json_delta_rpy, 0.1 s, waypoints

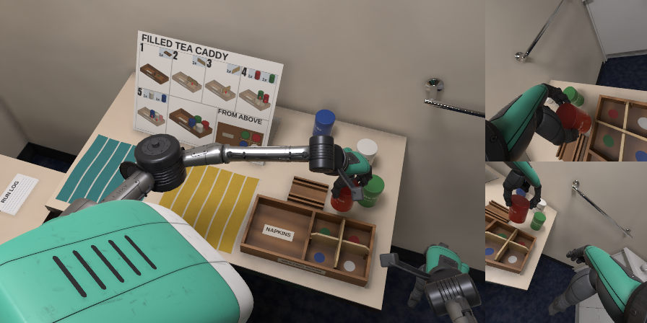R 429 -343 196, 0 0 -100, 100 0 0, 96, tips 15 -12 123, 21 106 124, 4 106 125, -13 107 122, -28 104 102. L 582 -129 153, 0 0 -100, -87 49 0, 51, tips 15 -10 124, 24 -75 125, 6 -77 125, -10 -42 56, -22 -42 51. Base. Camera -27 -194 1072, 49 29 -82, 51 -86 0

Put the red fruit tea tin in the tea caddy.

{"right": {"position": {"x": -0.3, "y": 0.3, "z": 0.5}}, "left": {"position": {"x": -11.6, "y": -16.9, "z": 0.1}, "rotation": {"roll": 0.0, "pitch": 0.3, "yaw": 1.9}, "grip": 0.39, "thumb": {"thumb_x": 0.8, "thumb_y": -14.2, "thumb_z": -1.1}, "index": {"index_x": -0.9, "index_y": 7.0, "index_z": -1.0}, "middle": {"middle_x": 0.0, "middle_y": 7.1, "middle_z": -1.9}, "ring": {"ring_x": 0.7, "ring_y": 1.0, "ring_z": 1.0}, "little": {"little_x": 0.6, "little_y": 0.4, "little_z": 0.3}}}
